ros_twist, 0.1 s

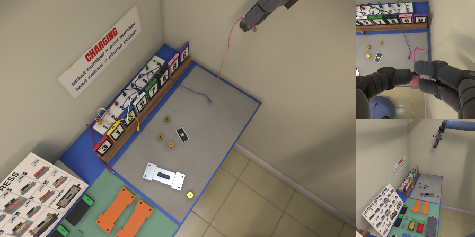R 111 -1080 1330, 20 -21 -96, -80 -61 -3, 4, tips 0 -16 159, 15 6 161, -15 15 161. Base. Camera 427 -610 1880, -8 -35 -94, -98 19 1

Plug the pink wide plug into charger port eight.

twist: {linear: {x: 0.011, y: 0.012, z: -0.004}, angular: {x: 0.00, y: 0.00, z: 0.00}}
gripper: {position: 0.000}
thumb: {thumb_x: 0.000, thumb_y: 0.000, thumb_z: 0.000}
index: {index_x: 0.000, index_y: 0.000, index_z: 0.000}
middle: {middle_x: 0.000, middle_y: 0.000, middle_z: 0.000}
cmd_vel: {linear: {x: 0.000, y: 0.000}, angular: {z: 0.00}}
